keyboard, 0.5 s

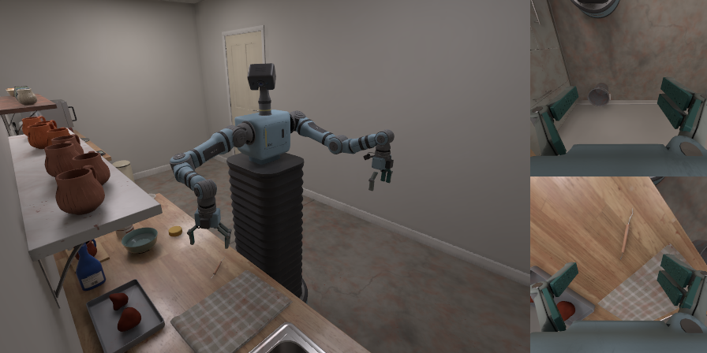R -232 637 878, -5 100 2, 100 5 -6, 120. L 503 566 1187, 0 100 0, 75 0 67, 120. Camera 1678, -2 39 92, 100 4 0

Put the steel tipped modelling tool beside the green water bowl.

R> d8 f46 w12 e8 j1
